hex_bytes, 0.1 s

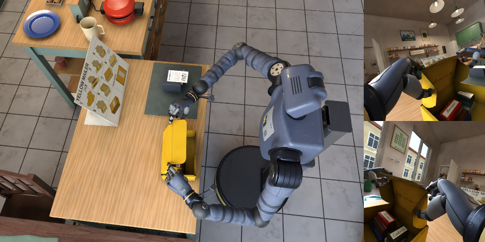R -61 1256 586, -36 55 -75, -63 -74 -24, 35, tips 15 13 124, 15 82 125, 7 44 75, -10 41 66, -22 39 60. L -67 1254 359, -32 55 77, 62 74 -27, 34, tips 15 -14 125, 15 -81 125, 6 -44 74, -10 -41 66, -21 -39 59. Base. Camera 2304, -2 90 43, 100 3 0

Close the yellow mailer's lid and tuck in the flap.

80E7E88007DA7F57D7A6080080080080080080080080080080080080080080080080D8197FE81A7FD815A968008008007F2804800800800800800800800800800800800800800
